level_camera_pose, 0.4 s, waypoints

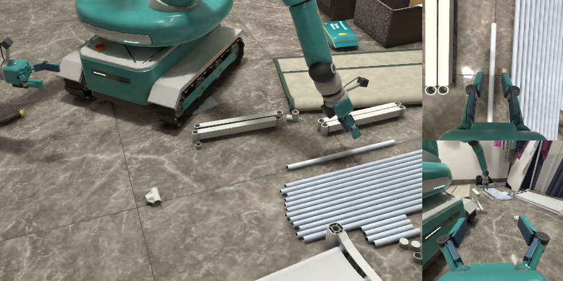R -510 721 1229, 98 7 -20, -20 -8 -98, 96. L 377 899 1141, 45 89 -4, 29 -19 -94, 36. Camera 984, -3 63 78, 100 5 0
R373680557598507480480492402096 L594725535545589496529481406036

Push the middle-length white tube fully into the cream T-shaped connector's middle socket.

L596728535546589496529481406036
